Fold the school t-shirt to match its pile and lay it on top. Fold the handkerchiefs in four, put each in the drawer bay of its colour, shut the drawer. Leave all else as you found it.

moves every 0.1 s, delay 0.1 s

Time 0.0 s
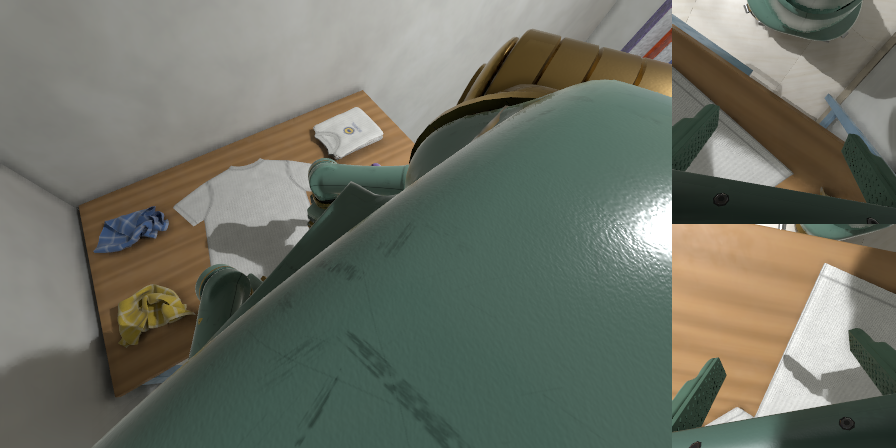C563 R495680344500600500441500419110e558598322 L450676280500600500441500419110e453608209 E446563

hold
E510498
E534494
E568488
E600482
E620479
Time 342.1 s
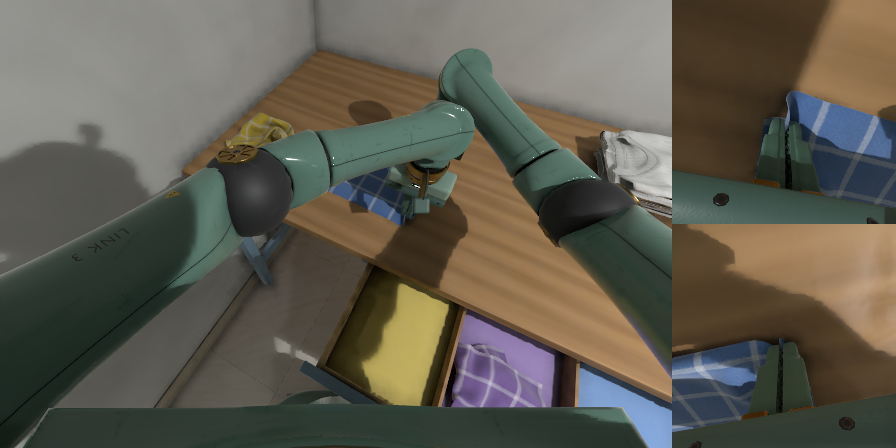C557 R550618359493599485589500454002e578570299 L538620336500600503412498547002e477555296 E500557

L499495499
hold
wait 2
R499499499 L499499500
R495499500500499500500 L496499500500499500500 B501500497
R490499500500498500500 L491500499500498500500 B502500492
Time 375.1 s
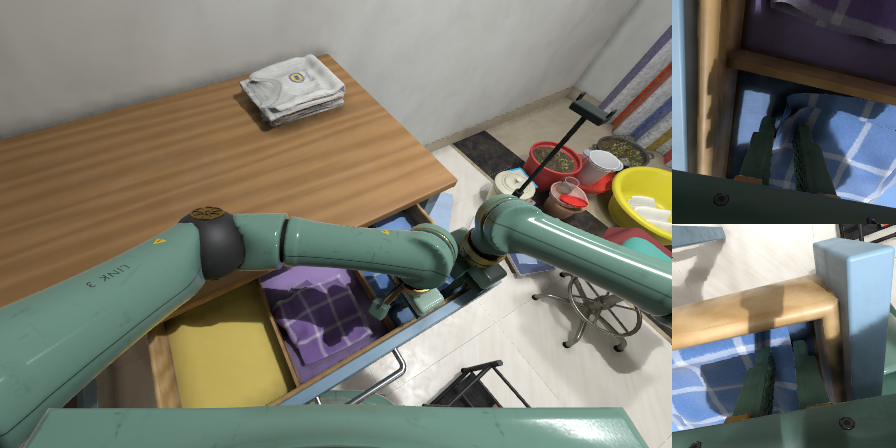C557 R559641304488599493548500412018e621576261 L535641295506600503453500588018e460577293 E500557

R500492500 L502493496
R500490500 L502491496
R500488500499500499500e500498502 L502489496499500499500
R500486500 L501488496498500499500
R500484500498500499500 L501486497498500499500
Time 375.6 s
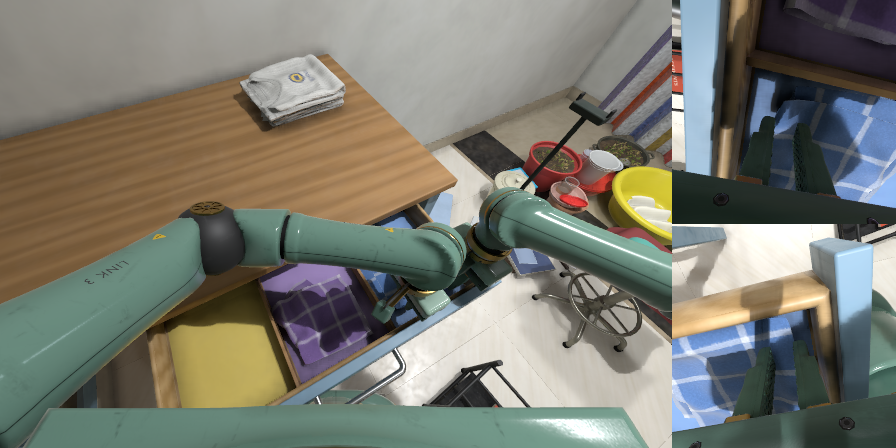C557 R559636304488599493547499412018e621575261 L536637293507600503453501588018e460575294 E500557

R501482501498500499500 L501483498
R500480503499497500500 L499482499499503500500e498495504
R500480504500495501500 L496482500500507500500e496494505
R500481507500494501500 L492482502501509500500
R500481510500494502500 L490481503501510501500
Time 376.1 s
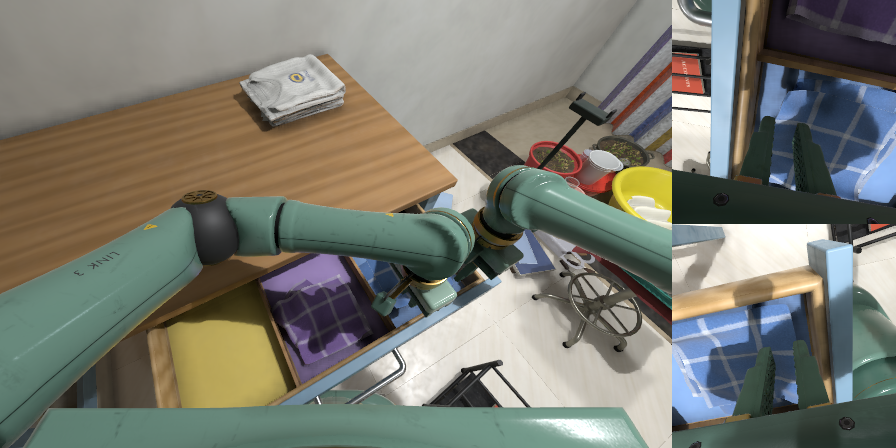C557 R559626305489599490551497414018e622571264 L535628293508600501457503590018e459572296 E500557

R500481513500493502500 L488482505501510501500
R501482513500493502500 L488484505501510501500
R501483513500493501500 L488486505501511501500
R501485512500493501500 L488490504501513502500
R500486511500492501500 L488492504501515502500
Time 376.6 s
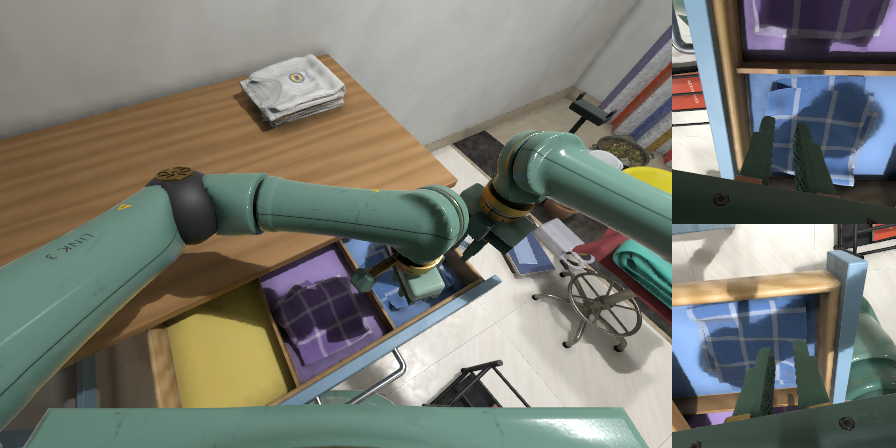C557 R560617311488599489561499421018e621567269 L529619295507600501475500597018e454566300 E500557

R500487510500492501500 L488493504501517503500
R500488509500492500500 L488494504502518504500
R500488509500492500500 L487494504502518504500
R500489508500491500500 L487494503501518503500e493498502
R500489508499491500500 L487494503501518503500e493499501
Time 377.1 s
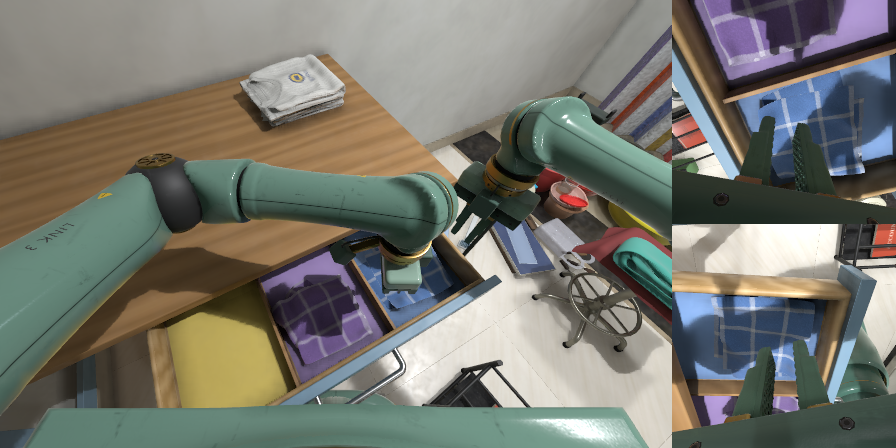C557 R560610317488598487572500431018e619564274 L523616297502600503506497600018e450563302 E500557

R499488509499492500500 L487495503502518504500e493498501
R500488509500492500500 L487495503502518504500
R500489509500491501500 L487496503502518504500
R499490509500491501500 L486496502502518503500
R499491509500492500500 L485496503501518503500
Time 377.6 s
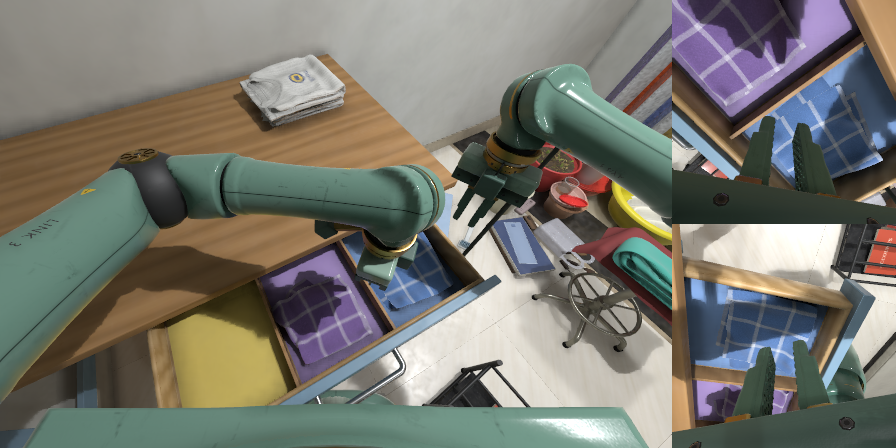C557 R560604322490598484582499443018e616561280 L516613299497600506539496592018e446562303 E500557

R500491508500492500500 L485497503501517504500
R500492507500492500500 L486497503502517504500
R499493507500492500500 L487497502502517503500
R499494507500493500500 L486497502501516503500e489503499
R500495507499493500500 L486498502501515503500
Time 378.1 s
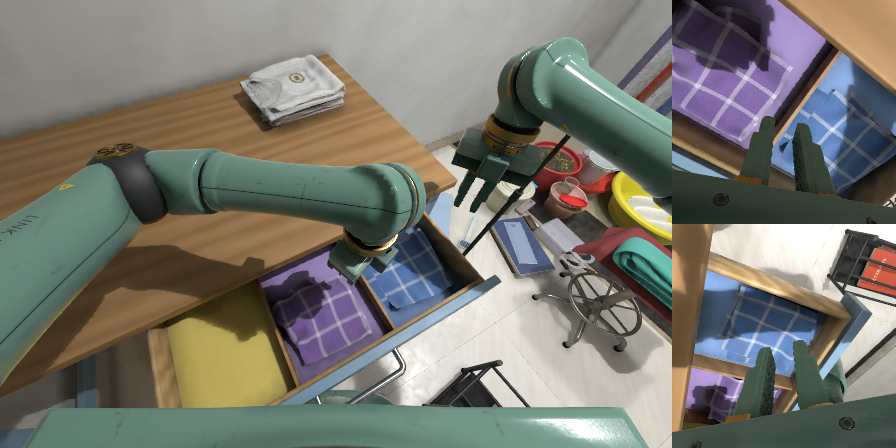C557 R559600326492598482590500457018e613559284 L509612301494599510567496574018e440561304 E500557

R501496506499494500500 L487499502501514503500
R501497505500494500500 L489499502501512503500
R500498504500495500500 L490499500501511502500
R500498503500495500500 L491499500501510502500
R500499503500496500500 L492500500501508502500
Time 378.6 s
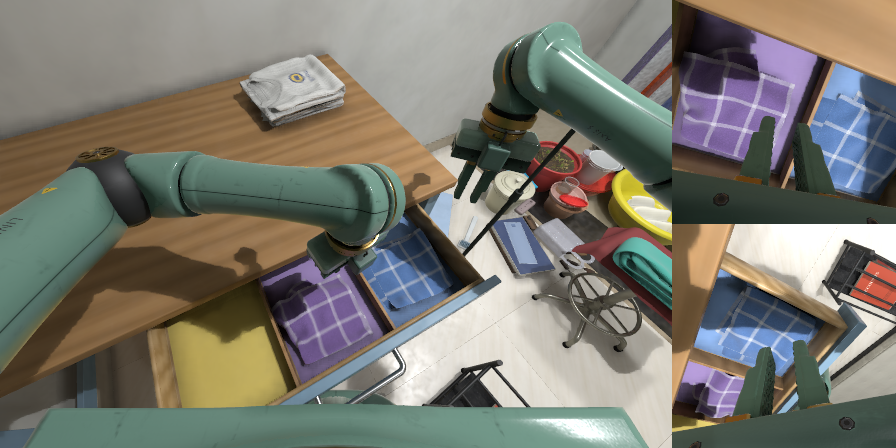C557 R559599330494598480594499467018e610558287 L502611302492599514583499555018e434562303 E500557

R500499502500497500500 L494500500501506501500
L496500500500503501500
R499499500
hold
hold
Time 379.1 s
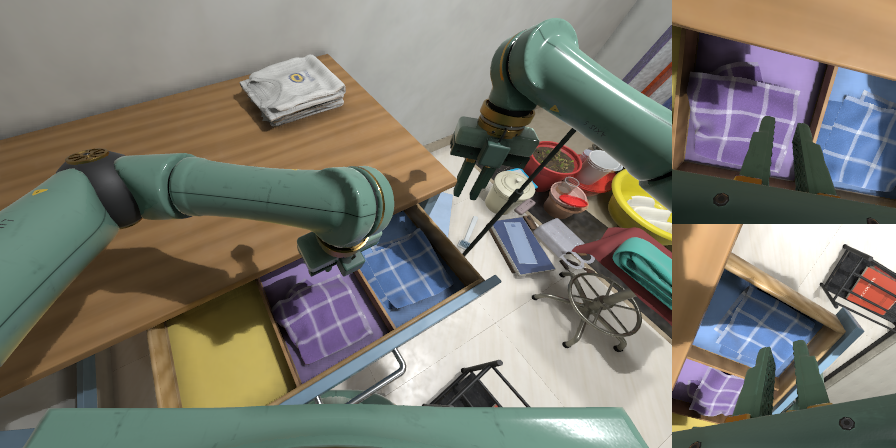C557 R559598331495598480596499472018e610558288 L500611302492599515588500547018e432562303 E500557

L500508501499500499506
L500517503
L499526505498500499500e495528487
L499530505497500498500
L499533505497500498500
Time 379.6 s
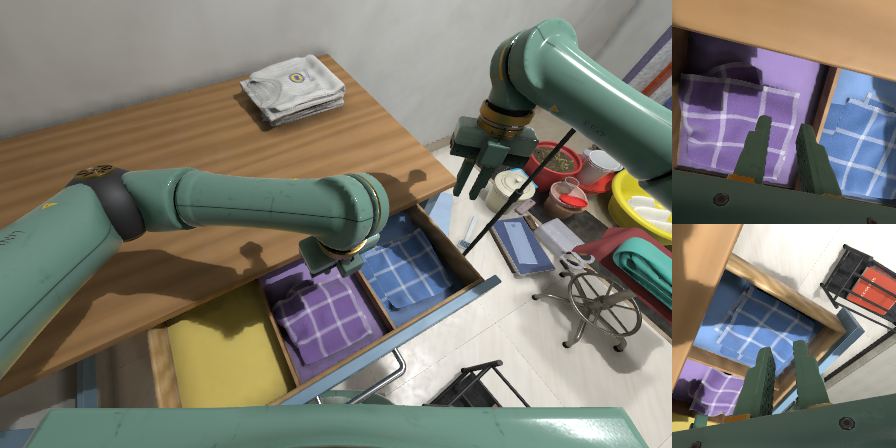C557 R559598331495598480596499471018e609558288 L500618303493599513588500547024e431569300 E500557

L499533504497500498500
L500533502497500498500
L501532501497500497500
L501528500
L501523501498500498500
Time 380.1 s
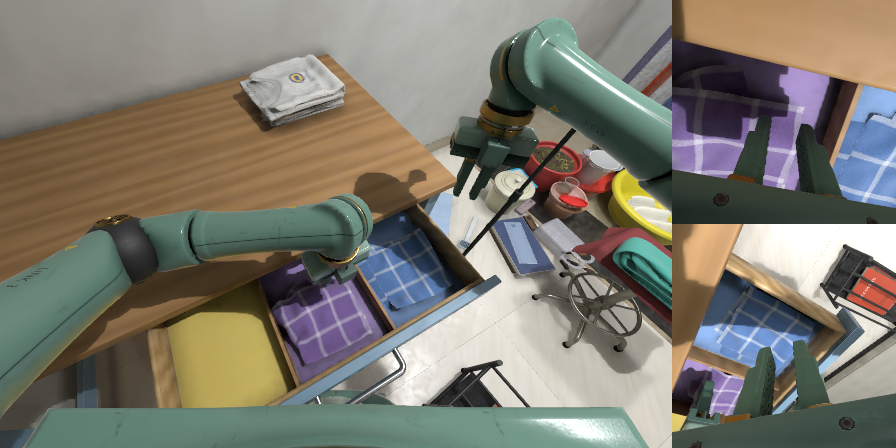C557 R559598331495598480596499471018e609558288 L500635305496600506588501547024e430582291 E500557

L501513500
hold
hold
hold
hold
hold
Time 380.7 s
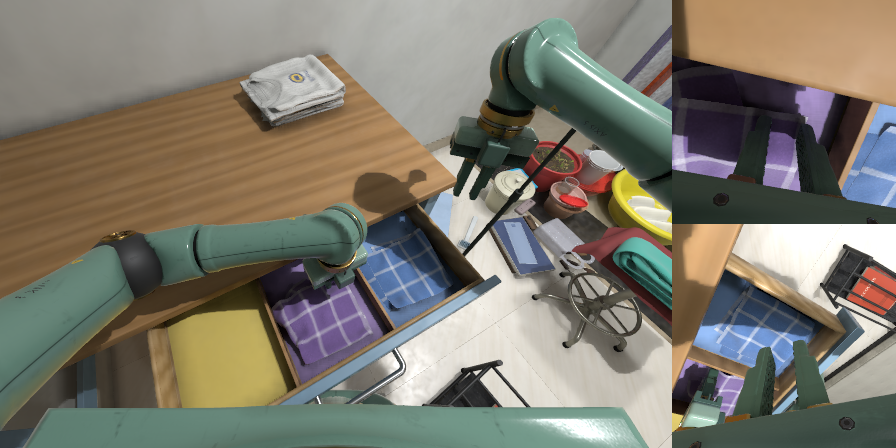C557 R559598331495598480596499471018e609558288 L500642305498600504588500547024e430586289 E500557

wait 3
L500502500
L500504501
L500505501
L500505501e502505496
hold
hold
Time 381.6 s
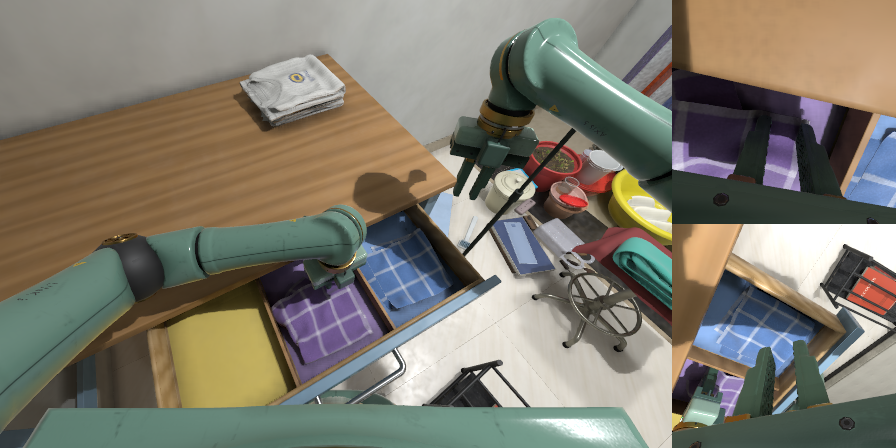C557 R559598331495598480596499471018e609558288 L500644306498600504588500547024e430587288 E500557

hold
L500501500500500500497
hold
L500501500501500500497
hold
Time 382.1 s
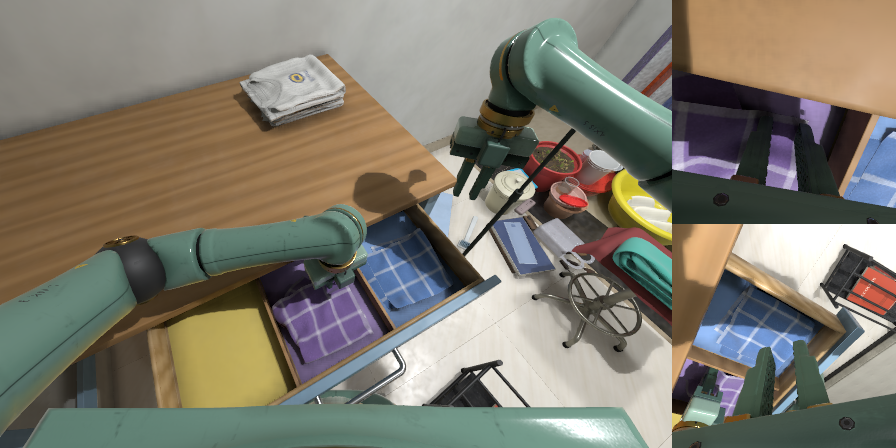C557 R559598331495598480596499471018e609558288 L500644306498600504588500547019e430587288 E500557

L499501499500500500497
hold
L499501500500500500497
hold
L500501500500500500497
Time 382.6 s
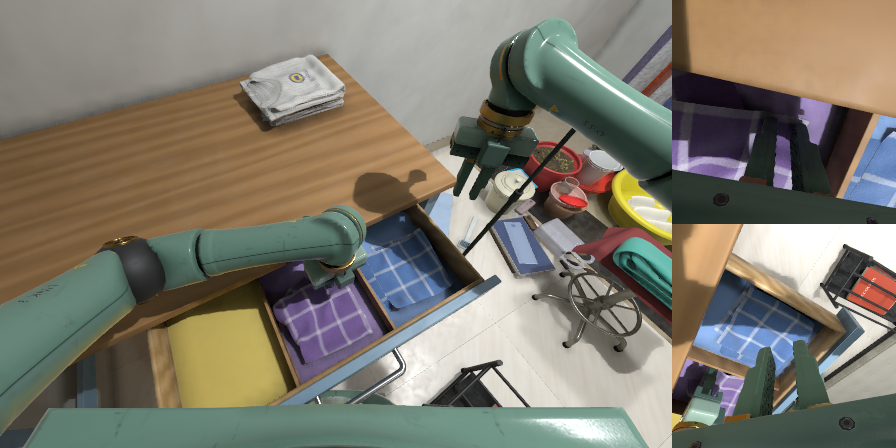C557 R559598331495598480596499471018e609558288 L500644306498600504588500547013e430587288 E500557

hold
L500501500500500501497
hold
L499501500501500500497
hold
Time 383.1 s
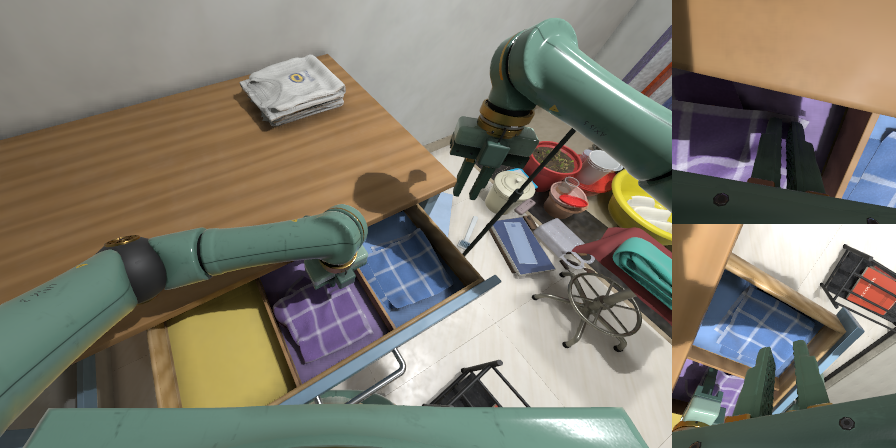C557 R559598331495598480596499471018e609558288 L500644306497600504588500547000e430587288 E500557

hold
hold
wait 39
L500497499499500500526
L500493499
L501489499498500499500
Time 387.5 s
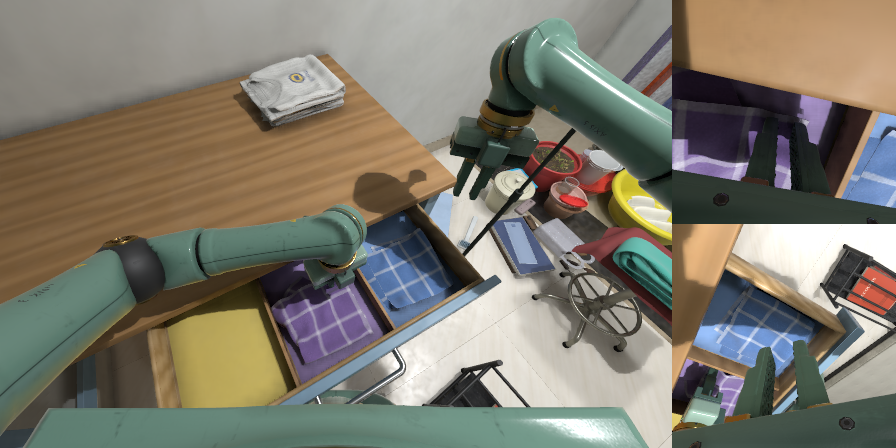C557 R559598331495598480596499471018e609558288 L500643306498600504588500547025e430587288 E500557

L503489497
L506491494498500499500
L508493492
L509495492
L509498492
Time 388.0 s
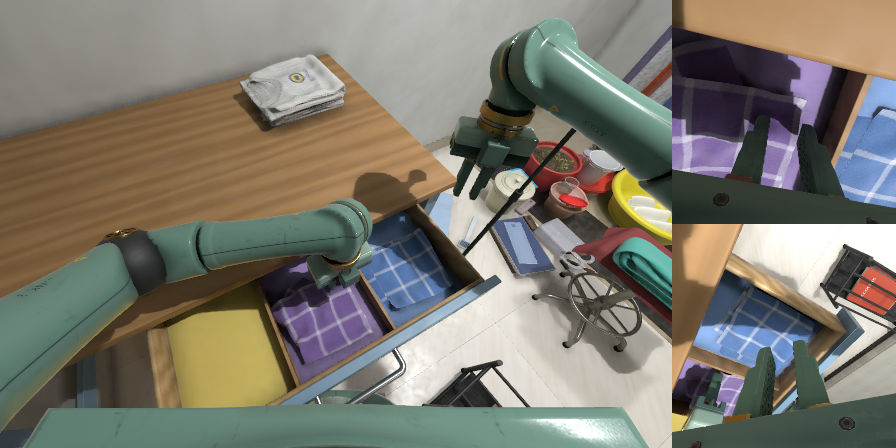C557 R559598331495598480596499471018e609558288 L503638303499600501588500547026e431585289 E500557

L506503493
L503508495
L501510497
L500510498
L500506499
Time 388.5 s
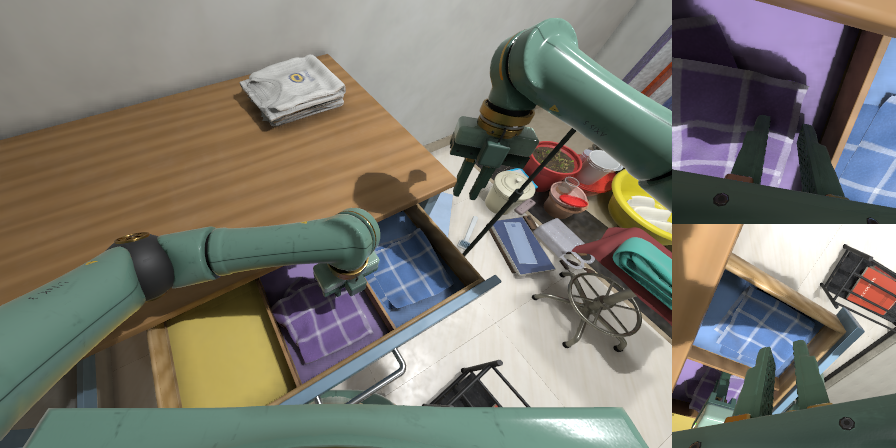C557 R559598331495598480596499471018e609558288 L505641301499600501588500547026e434586289 E500557

hold
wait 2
L500502500
L500503501
L500502501
L500501500
